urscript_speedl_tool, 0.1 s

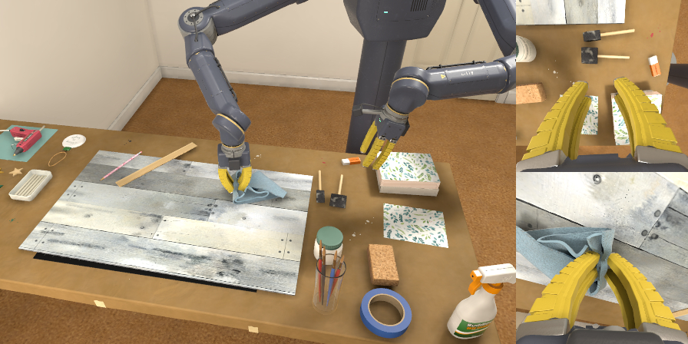R -78 839 914, 0 100 0, -100 0 -8, 7. L 308 719 898, -26 97 3, 10 0 99, 42. Camera 1607, -1 65 76, 100 1 0

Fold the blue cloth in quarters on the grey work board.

speedl(in_tool([-0.002, 0.012, 0.004, 0.00, 0.00, 0.00]), a=5) # right
rq_move(242) # right
speedl(in_tool([0.000, 0.000, 0.000, 0.00, 0.00, 0.00]), a=5) # left
rq_move(162) # left
